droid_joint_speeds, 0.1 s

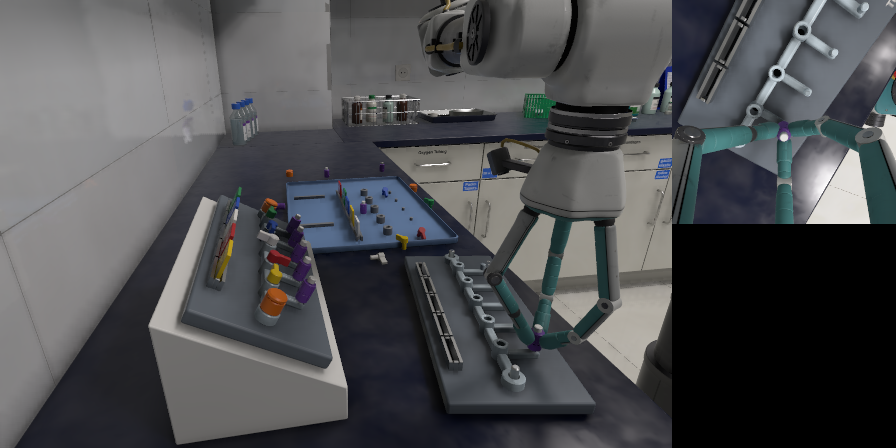R joints 69 22 -79 83 -110 92 87, 516 2 49, -1 -2 -100, -89 46 0, 7, tips 0 -11 197, 10 5 198, -6 4 197. Torso joints 441. Base. Camera 867 217 326, -43 -82 -38, -88 47 -2

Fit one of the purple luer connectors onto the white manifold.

[-0.15, 0.00, 0.23, 0.00, -0.12, 0.10, 1.99, 0.76, 0.000, 0.000, 0.000, 0.000, 0.000, 0.000, 0.000, 0.000, 0.000, 0.000, 0.000, 0.000, 0.00]
